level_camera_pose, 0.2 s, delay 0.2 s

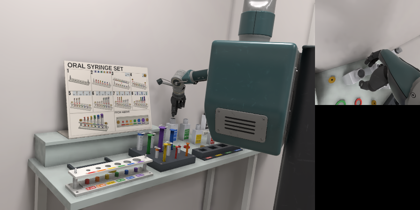R 114 249 1426, 0 100 0, 13 0 99, 51, tips 15 12 124, 23 78 126, 6 77 125, -10 40 66, -21 40 59. Base. Camera 411, 1 15 99, 100 -10 0
R529562606500600500513500599051t500500500i500500500m500500500r500500500l500500500 B500500500

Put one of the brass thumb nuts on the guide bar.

R529562606500600500513500599045t500505500i501499500r500500501
